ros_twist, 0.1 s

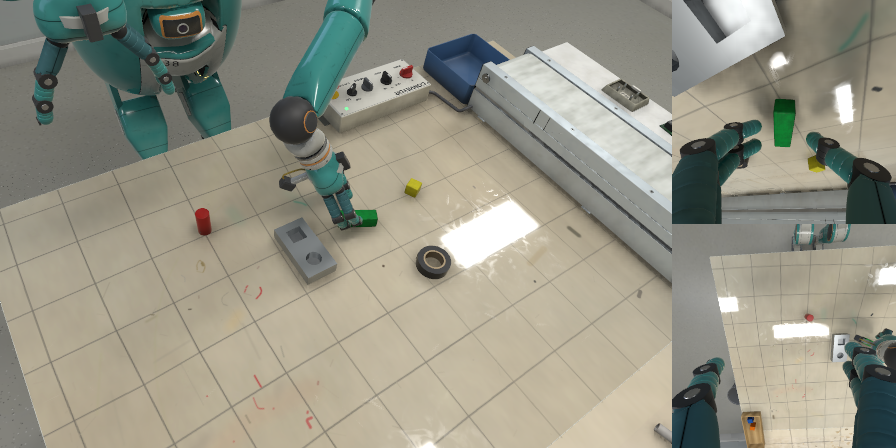R 540 -243 347, 0 0 -100, 0 100 0, 126, tips 0 -75 146, 12 74 147, -12 74 147. L 647 93 49, 22 42 -88, -88 47 0, 48, tips 0 33 145, 12 -32 147, -12 -32 146. Camera 1102 -325 774, -47 40 -79, 55 83 10

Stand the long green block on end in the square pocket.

right_twist: {linear: {x: 0.000, y: 0.000, z: 0.000}, angular: {x: 0.00, y: 0.00, z: 0.00}}
right_gripper: {position: 0.126}
right_thumb: {thumb_x: 0.000, thumb_y: 0.000, thumb_z: 0.000}
right_index: {index_x: 0.000, index_y: 0.000, index_z: 0.000}
right_middle: {middle_x: 0.000, middle_y: 0.000, middle_z: 0.000}
left_twist: {linear: {x: 0.004, y: -0.003, z: -0.023}, angular: {x: 0.00, y: 0.00, z: 0.00}}
left_gripper: {position: 0.049}
left_thumb: {thumb_x: 0.000, thumb_y: 0.000, thumb_z: 0.000}
left_index: {index_x: 0.000, index_y: 0.000, index_z: 0.000}
left_middle: {middle_x: 0.000, middle_y: 0.000, middle_z: 0.000}
